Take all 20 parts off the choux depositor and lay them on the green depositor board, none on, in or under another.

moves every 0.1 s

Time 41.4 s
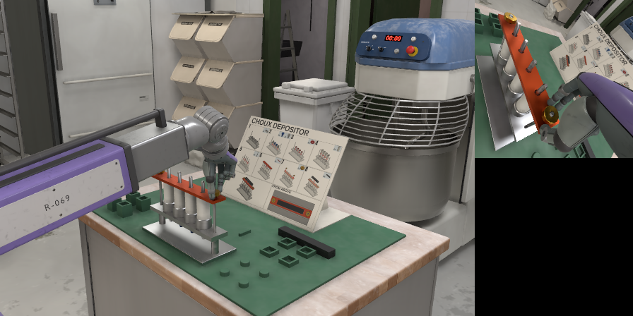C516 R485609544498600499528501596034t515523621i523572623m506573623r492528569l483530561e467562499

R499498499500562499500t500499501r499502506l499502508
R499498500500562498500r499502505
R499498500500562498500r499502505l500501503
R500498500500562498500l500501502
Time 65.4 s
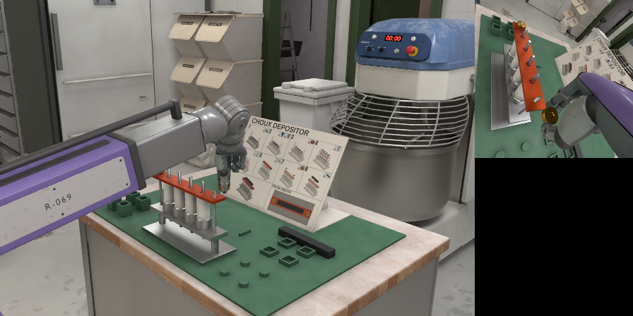C516 R492602535499600500504500600022t514528622i524565623m506565623r492528564l483531557e477556492

R510501485500520500500
R510501485500520499500
R511501485500519499500
R511500485500519499500
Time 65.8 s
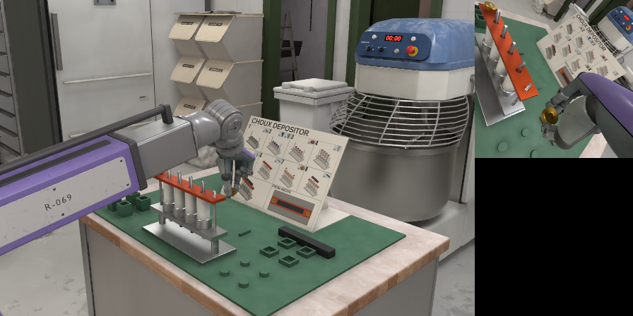C516 R497603530500600500530500595022t514528622i524565623m506565623r492528564l483531557e473557487

R511501485500520500500
R510502485500520500500
R511504485500520500500
R511508485500520499500
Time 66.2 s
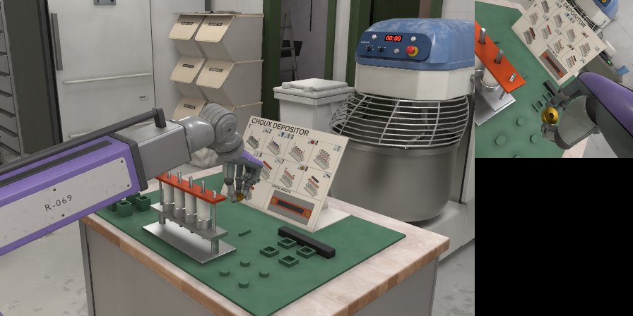C516 R500604525499600501552500585022t514528622i524565623m506565623r492528564l483531557e470558483

R511513485500520499500
R509523486499518500500
R508534488499516500500
R504546493499511500500t500515495
